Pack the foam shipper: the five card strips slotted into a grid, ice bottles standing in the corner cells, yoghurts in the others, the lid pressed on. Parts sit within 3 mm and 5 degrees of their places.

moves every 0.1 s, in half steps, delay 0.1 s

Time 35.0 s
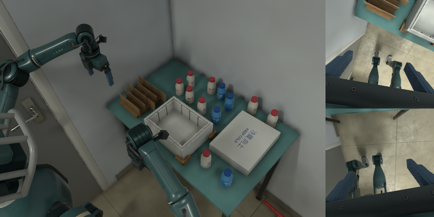C550 R469713359501600502579501439110e503690301 L418688455499600502579502439110e350653432

hold
R500494500 L500494500
R500480500e500482500 L500480500e500482500
R500462500e500464500 L500462500e500462500
R500452500e500452500 L500450500e500452500
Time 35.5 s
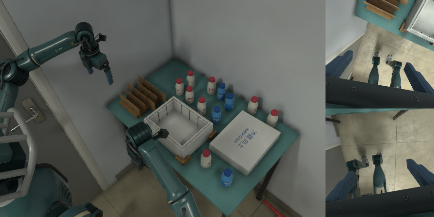C550 R469708360501600502579501439110e503686301 L418683455499600502579502439110e350649432

R500452500e500452500 L500452500e501454498
R500458500e500458500 L500460500e500458500
R500474500e499470497 L500474500e499468502
L500490500
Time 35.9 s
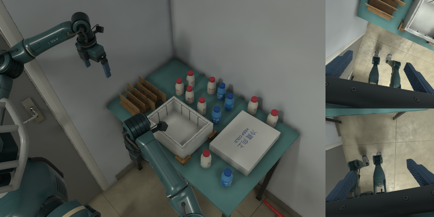C550 R469700359501600502579501439110e503678301 L418675455499600502579502439110e350640432

hold
hold
hold
hold
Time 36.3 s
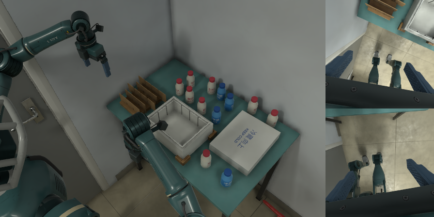C550 R470700359501600502579501439110e503678301 L418675455499600502579502439110e350640432

B501499499
B505495498
B512490495
B519484492
B525478488
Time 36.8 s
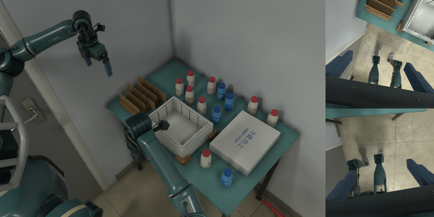C550 R473700359501600502579501438110e509678300 L423675455500600502579502439110e357640433

B530473486
B534468484
B537465483
B540463481
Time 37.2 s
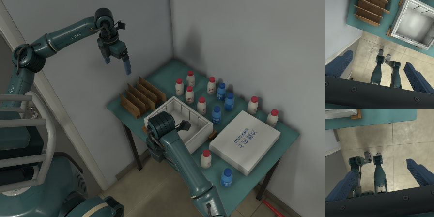C550 R492700358501600502576501435110e526678297 L446675456500600502576502435110e380640437

B542463480
B542462480
B541463481
B539464482
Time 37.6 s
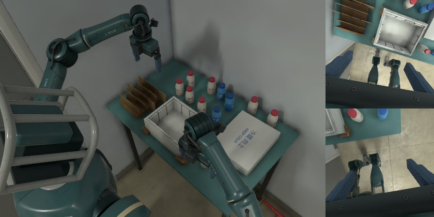C550 R518700355501600502572501431110e548678292 L477675456500600502572502431110e410640440

B536467483
B533470485
B528474487
B523479489
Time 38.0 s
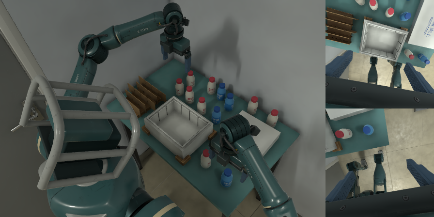C550 R539700352501600502569501427110e565678288 L503675454499600502569502428110e434640442

B516485492
B510492495
hold
hold
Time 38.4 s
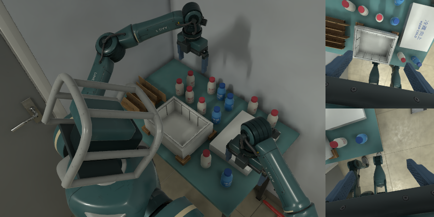C550 R548700350501600502567501426110e570678286 L514675453499600502568502426110e442640442

hold
hold
hold
hold
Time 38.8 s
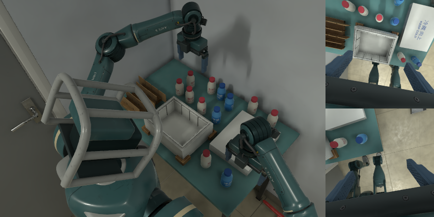C550 R547700350501600502567501426110e570678286 L514675453500600502568502426110e442640442

hold
R496520516505494496460e499494502 L479520509500498500460
R494542536508488493460e502486501 L454544520501494498460
R491562557513482489460e503486506 L430564532501490498460
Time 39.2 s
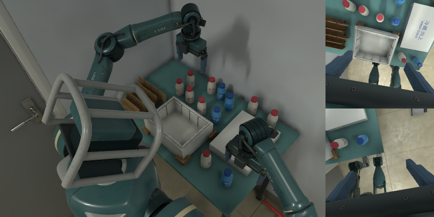C550 R547703352503600504569501428103e570677286 L511678454500600502568502427106e441640443

R488574571518476485460 L418574537501488498460
R488580576520474484463e500516532 L414582539501488498460
R487578573519476486500 L414586539503488499460
R490560559516480488500 L412584538503488499460
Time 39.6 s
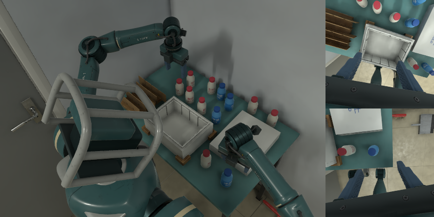C550 R545720368512598518581501442063e571679292 L492696463501600504575502434065e418650452

R491542541511486492500 L412582536500488500500
R496522520507492495500 L413584537500488500500
L414584539501488498500
L414582539503490499500e421538490
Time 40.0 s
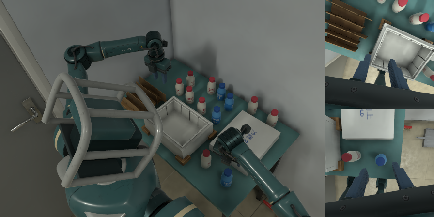C550 R544725373514596524585500447053e570682295 L474713471502600505580502441034e400660453

L414576535503490499500
L429560529503490499500
L446540523
L470520513500496500500
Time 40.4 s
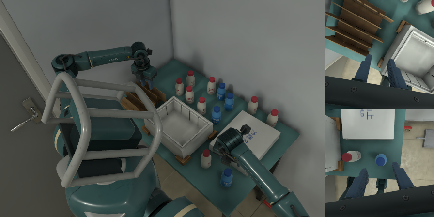C550 R543725373514596524585500447053e570682295 L459726477502600506584502446034e388666450

hold
hold
hold
L500508504500480500500
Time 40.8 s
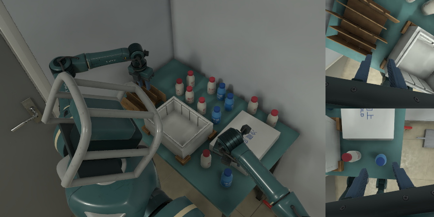C550 R544725373514596524585501447053e570682295 L458727478502600506584502446034e386667450

L498518508498458499500
L498526512497442501500
L498528512497438501500
L497530514498436499500
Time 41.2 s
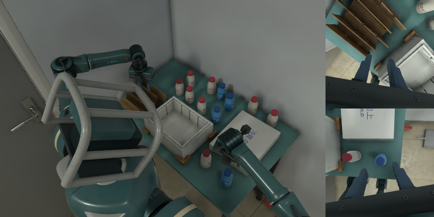C550 R544725373514596524585500447053e570682295 L458731479500600505597501475034e387668450

L496530516498436499500e510498503
L496530516498436499500
L498530515498434499500
L498532512496434500500
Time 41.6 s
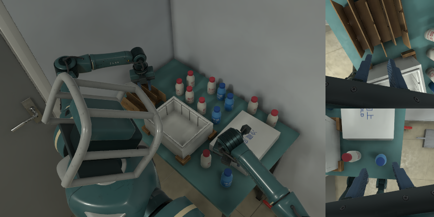C550 R544725373514596524585501447053e570682295 L457738483498600503596501527034e390668451

L498530512496436500500
L497530514498442499500
L497530517498448499500
L497530517500468500500
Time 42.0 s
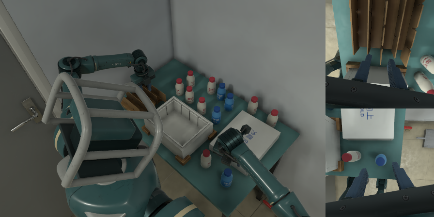C550 R544725373514596524585500447053e570682295 L457744486498600500577502564034e393670452

L500528516500488500500
L500518509
hold
hold
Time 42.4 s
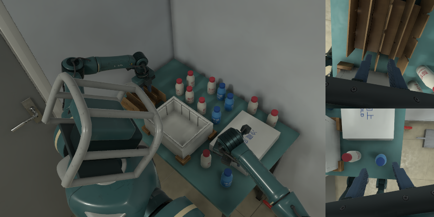C550 R544725373514596524585500447053e570682295 L457748488498600499573502568034e395671453

L500498500
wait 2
L484512516500500500488
L469524531
L458532543
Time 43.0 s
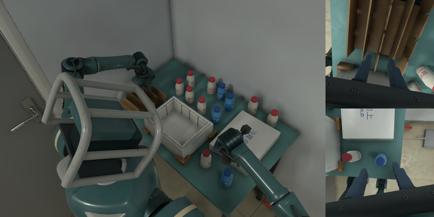C550 R544725373514596524585501447053e570682295 L455749490498600500573502568028e394672453

L460532544
L470538534e506510501
L483546518e510510503
L493544508e514510503
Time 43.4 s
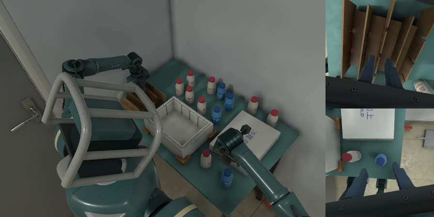C550 R543725373514596524585500447053e570682295 L448756497498600499573502568022e394674453

L499532502500500500478
L501516498
hold
L500500500
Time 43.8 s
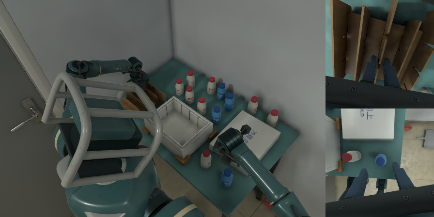C550 R544725373514596524585501447053e570682295 L447763498498600499573502568007e396676454

hold
hold
hold
hold
L502470501
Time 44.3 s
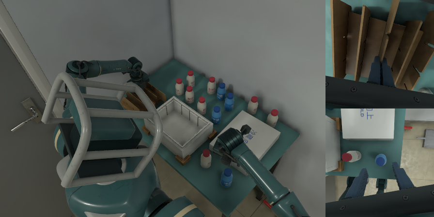C550 R544725373514596524585501447053e570682295 L447763498498600499573502568002e396676454

L502436501
L503402499
L506386494
L517390473
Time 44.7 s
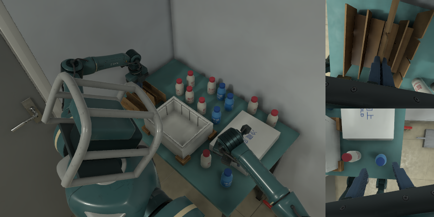C550 R544725373514596524585501447053e570682295 L448748498498600500574501568002e393673453

L533408449
L553446422e499478497
L570480402e514482503
L581496392e532482509
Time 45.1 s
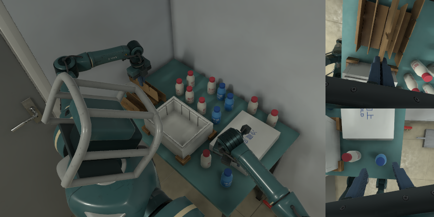C550 R543725373514596524585500447053e570682295 L456732486498600500573501568002e390668451

L584498391
L582500390
L582502390
L579500391
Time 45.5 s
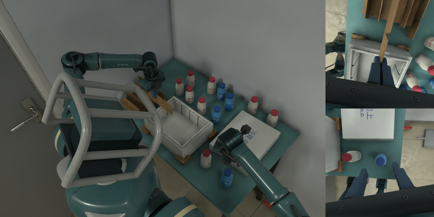C550 R544725373514596524585500447053e570682295 L475732460498600500573502568002e401664454

L576500391e578480507
L566502406
L555506425
L535520453
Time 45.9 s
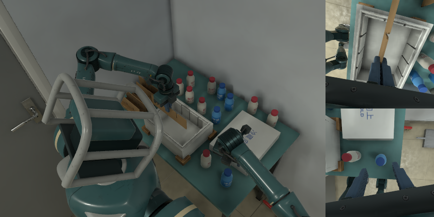C550 R544725373514596524585500447053e570682295 L488733440498600500573502568002e417661455

L517528477
L504520493
L501508498
hold
